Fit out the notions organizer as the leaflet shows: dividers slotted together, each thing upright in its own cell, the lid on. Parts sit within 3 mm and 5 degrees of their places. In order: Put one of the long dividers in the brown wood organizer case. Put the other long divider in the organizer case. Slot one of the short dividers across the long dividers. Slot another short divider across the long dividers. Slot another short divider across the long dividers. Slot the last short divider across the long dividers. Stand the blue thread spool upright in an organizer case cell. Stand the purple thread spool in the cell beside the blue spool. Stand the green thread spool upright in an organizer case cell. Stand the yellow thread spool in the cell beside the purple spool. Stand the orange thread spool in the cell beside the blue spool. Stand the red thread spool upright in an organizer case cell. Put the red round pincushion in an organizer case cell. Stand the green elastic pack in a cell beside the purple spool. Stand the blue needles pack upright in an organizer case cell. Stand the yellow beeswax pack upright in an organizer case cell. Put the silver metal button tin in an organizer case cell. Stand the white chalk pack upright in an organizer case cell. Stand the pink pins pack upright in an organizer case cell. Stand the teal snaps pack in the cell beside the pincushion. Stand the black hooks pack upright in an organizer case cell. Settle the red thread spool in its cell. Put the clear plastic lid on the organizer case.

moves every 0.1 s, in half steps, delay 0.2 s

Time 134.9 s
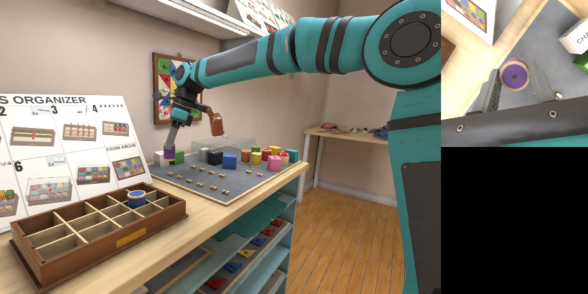C513 R462546433470595492479501598037

R503494368501488498500
R496496367502488501500
R494496366502486501500
R494496366502486501500
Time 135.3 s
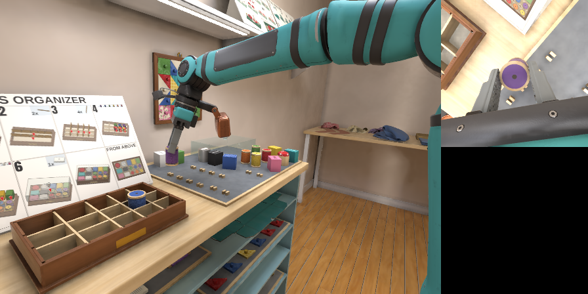C513 R464545412471595491474501596037

R494496366500486500500
R493498370500488500500
R494504381499490502500
R496512401500490503500
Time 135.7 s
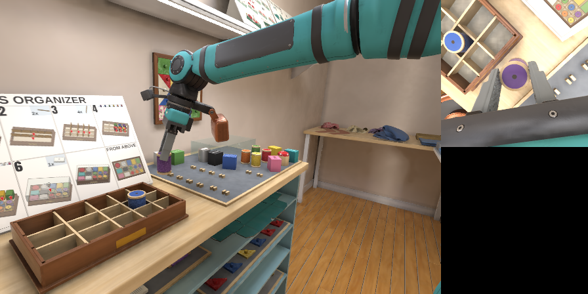C513 R463545395471595490468500595037

R498522431
R499530460500496500500
R501526483
hold
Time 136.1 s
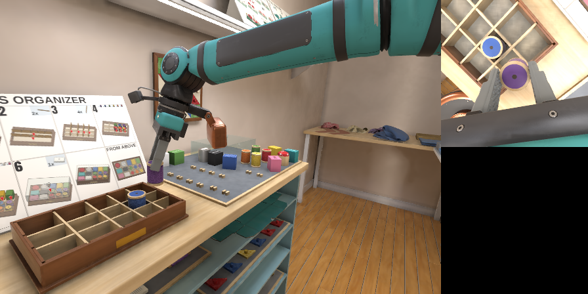C513 R462547381471595489463500593037

hold
hold
hold
R501498498
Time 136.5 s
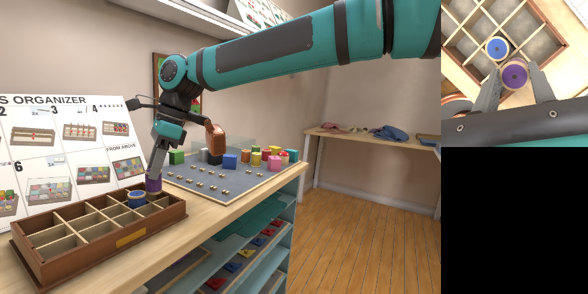C513 R462550379471595489463500593037

R501502498
R501506498
R501510498
R501512498
R501514498
R501514498
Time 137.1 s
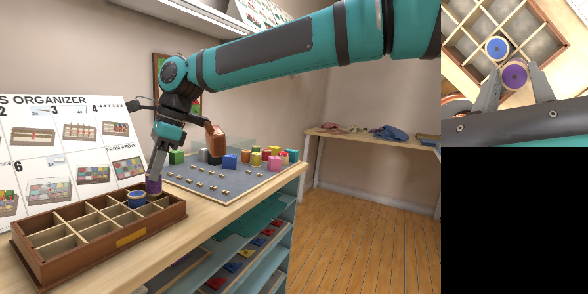C513 R462551379472595489463500593037

R501514498
R501514498
R503514500
R503514500
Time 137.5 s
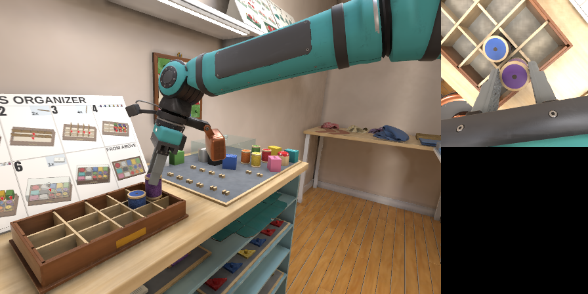C513 R462553379471595489463500593037

R503514500
R501514498
R501514498
R501514498
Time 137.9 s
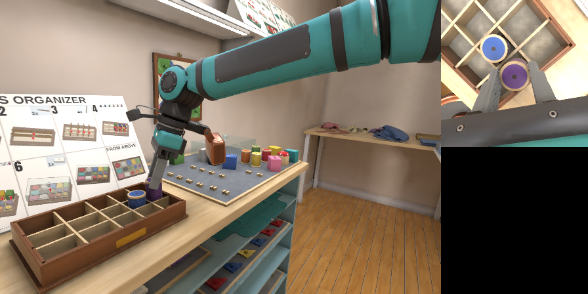C513 R462556379471595489463500593037

R501514498
R501512498
R501510498
R501508498
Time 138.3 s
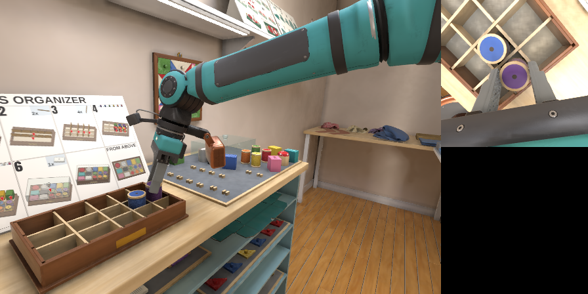C513 R462559379471595489463500593037

R501508498
R500506500
R500504500
R501502498
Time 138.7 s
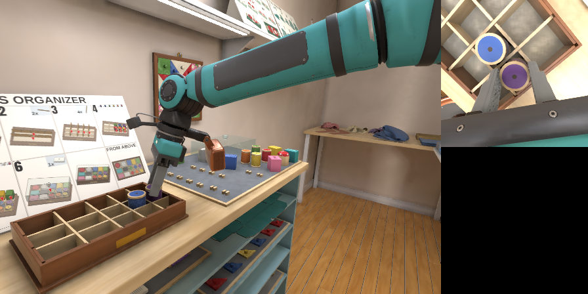C513 R462560379472595489463500593037

hold
hold
R501500498500500500514
R501500498500500500507
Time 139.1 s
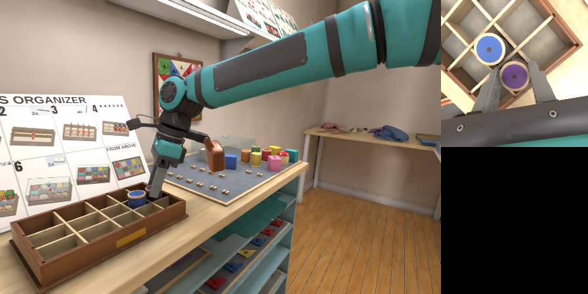C513 R462561379471595489463500593037

hold
hold
hold
hold
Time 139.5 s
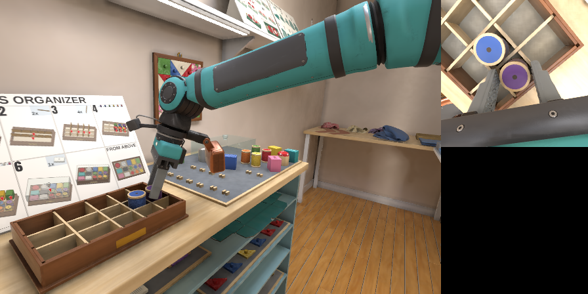C513 R462561379471595489463500593044

hold
R503484500
R503470503501500498500
R506448508
R514436517501502496500
R530440543499508494500
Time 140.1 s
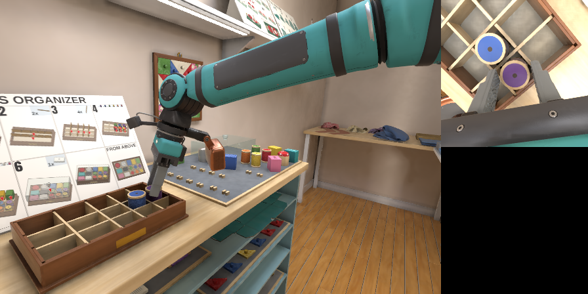C513 R462558380472595489463500593044

R548452571499512492500
R562472595499516492500
R570484607498518490504
R573492612498520490500
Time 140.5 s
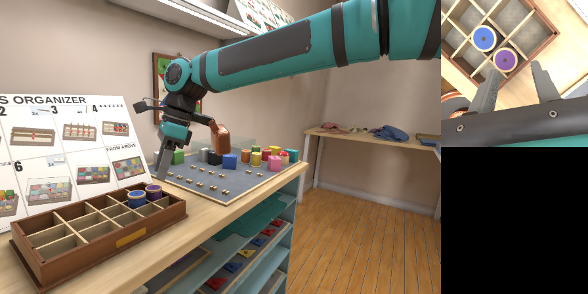C513 R469550390475596490469502595044

R573496615499520492500
R573496615499520492500
R575496616499520492500
R575494616500522490500
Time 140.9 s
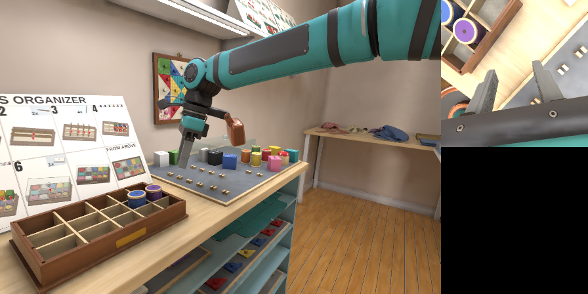C513 R478549405478597491477504597048

R575494616500522490500
R574494618500522490503
R575496616500520490500
R575494616500520490500
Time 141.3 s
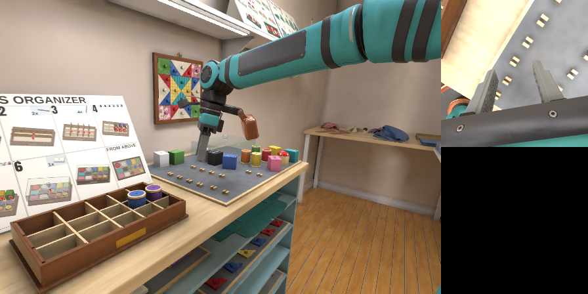C513 R490549424482598493490506599051

R575496616500520490497
R575496616502520491500
R575496616502522491500
R575496614502522491500
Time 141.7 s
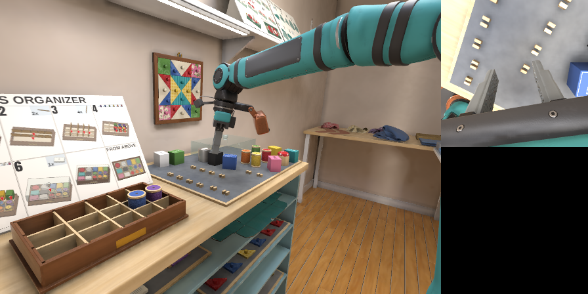C513 R501548442486599494500506600048

R575494614502522491500
R575494614502520491500
R575494616502520491505
R575494616501520493500
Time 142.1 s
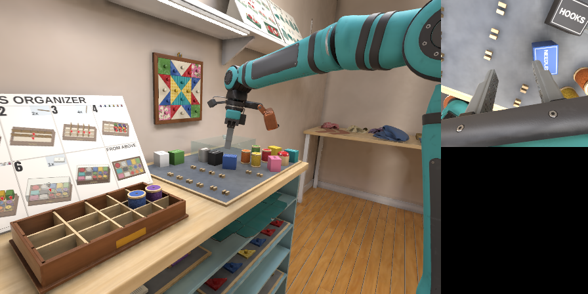C513 R512548459489599496511505599050

R573494615502520491497
R575494616502520491500
R575494616502522491500
R575496616504522493500
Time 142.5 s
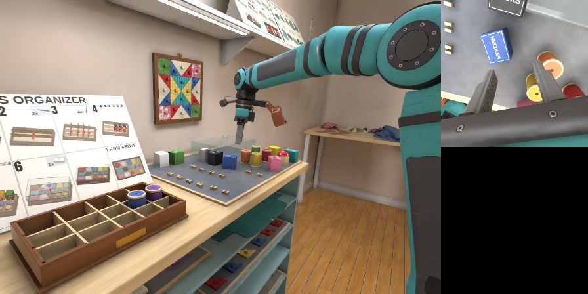C513 R522547474492600497520505598050

R573496615504522493500
R575496614504520493500
R572498611504520493505
R563512596504518493500
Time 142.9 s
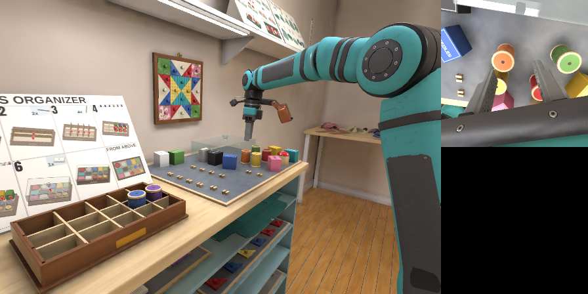C513 R533547492496600498531503595050

R550526578502514494497
R533536548
R520540527503504497500
R511528509503502497500
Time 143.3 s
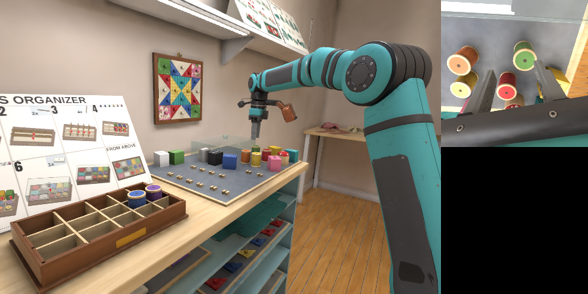C513 R542551506499600499539501592052

R504516501
hold
hold
hold
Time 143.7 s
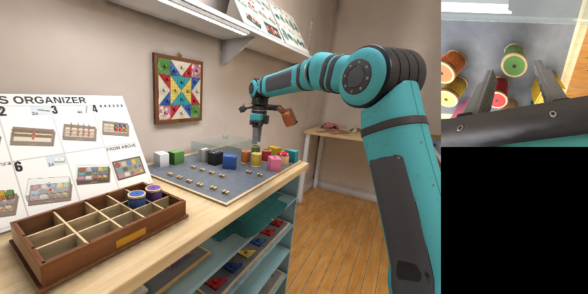C513 R543554507500600500540500592052

hold
R500502497
R500510497
R500522497
R500532497
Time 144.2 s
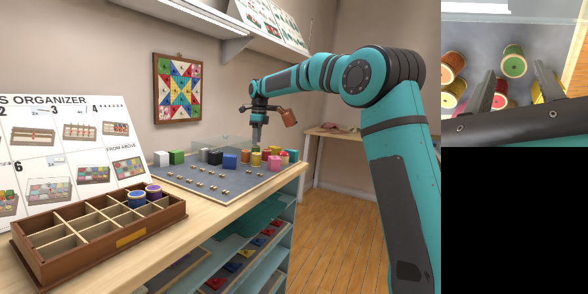C513 R543555507500600500540500592052

R501532496
R501528496
hold
hold
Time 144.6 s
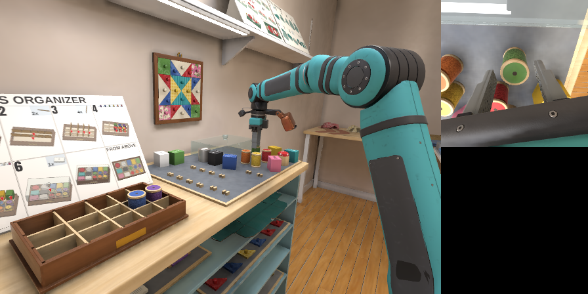C513 R542560507500600500540500592052

hold
R501498498
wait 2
R501498498500500500481
hold
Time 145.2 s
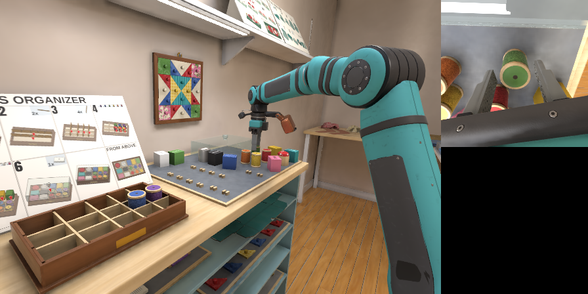C513 R542561507500600500540500592052

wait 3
R503498497500500500495
hold
hold
R501484498
R501468498
R500446497
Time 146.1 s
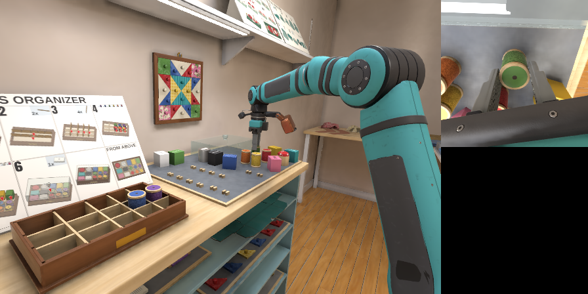C513 R542561506500600500540500592037

R498426493
R488414477502498501500
R474414456502494501500
R456432427502490501500
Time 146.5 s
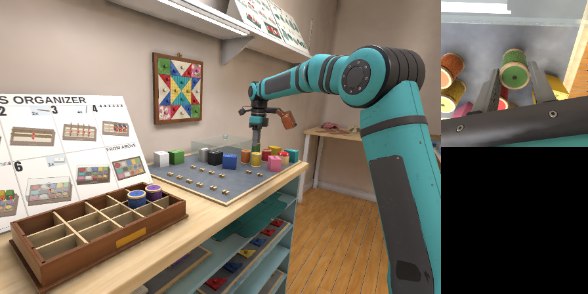C513 R542552506500600500540500592037

R441458405500488500500
R434480391500486500500
R432492384499484502500
R431496383499484502500
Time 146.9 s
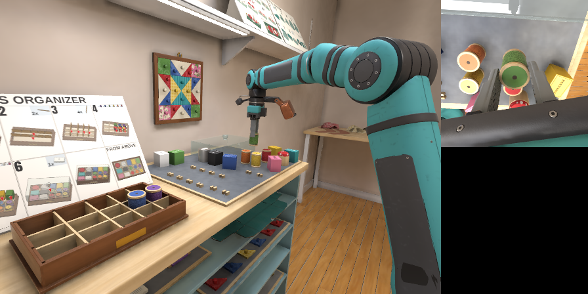C513 R536545496500600501535499594037

R431496383499484502500
R431496383500484500500
R431498383500484500500
R432496384500484500500
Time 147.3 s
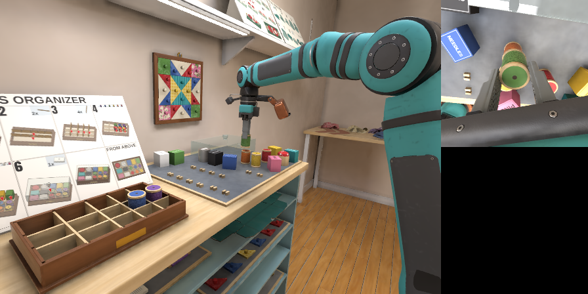C513 R525544480500600500528500596037

R431496383499484502500
R431496383499484502500
R429496382499484502500
R428498383499484502500
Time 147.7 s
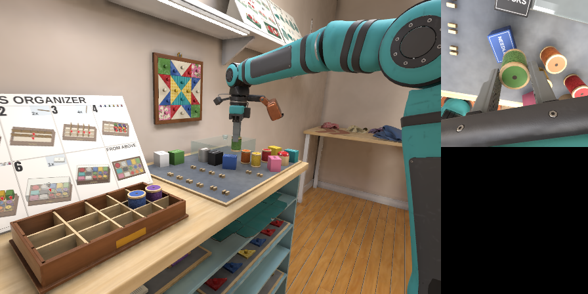C513 R513544461500600501519499598037

R429498385500484500500
R429498385500484500500
R429498385500484500500
R429496385499484502500
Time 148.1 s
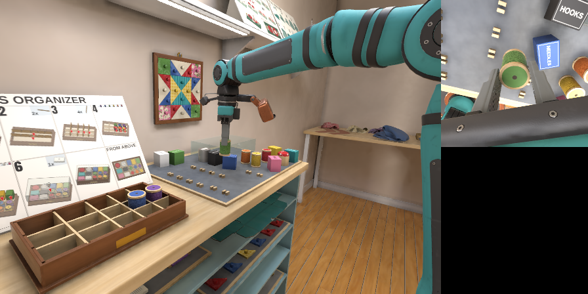C513 R503544446500600501512499599037

R429496385499484502500
R431496383499484502500
R431496383499484502500
R431498383499484502500
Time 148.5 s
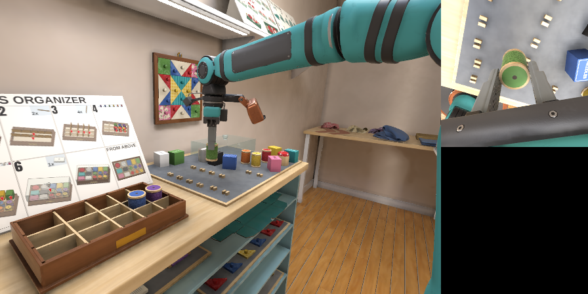C513 R492544429500600501503499600037

R429496382499484502500
R428496383499486502500
R429496385500484500500
R431498386500484500500
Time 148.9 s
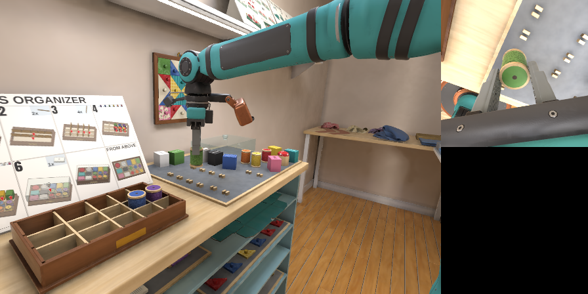C513 R481544412500600501495499600037

R431498386500484500500
R431500386499484502500
R429498385497484500500
R429498385497484500500
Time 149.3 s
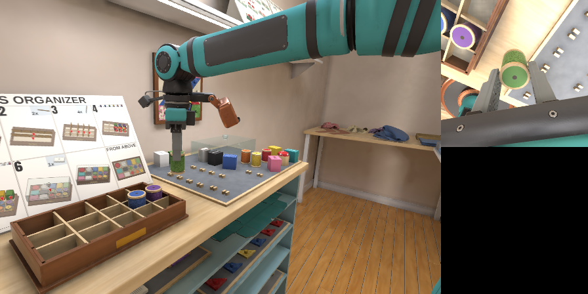C513 R471544395500600501487499599037

R428496383499484502500
R428498383499484502500
R429500385499484502500
R436508398499486502500
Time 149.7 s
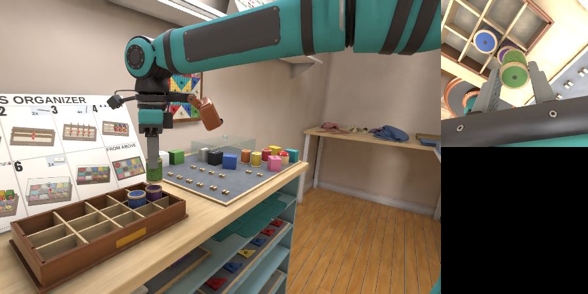C513 R458544376500600501478499598037

R448520415
R465530445499492502500
R481534469
R493528486
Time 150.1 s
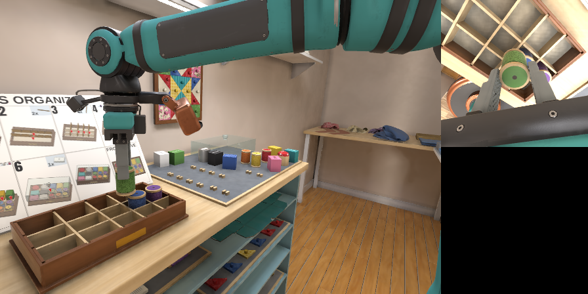C513 R450546364500600501473499596037

R498514496500500500500
hold
hold
R503498500
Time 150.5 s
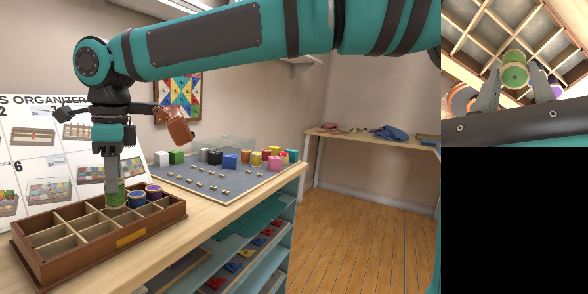C513 R448550361500600500471500596037

R503498500
hold
hold
R502498501
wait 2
R502500501
R503504500
R503510500
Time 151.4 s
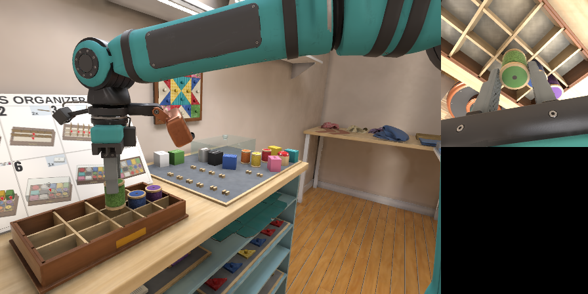C513 R448551361500600500471500596037

R503512500
R502514501
R502514501
R502514501
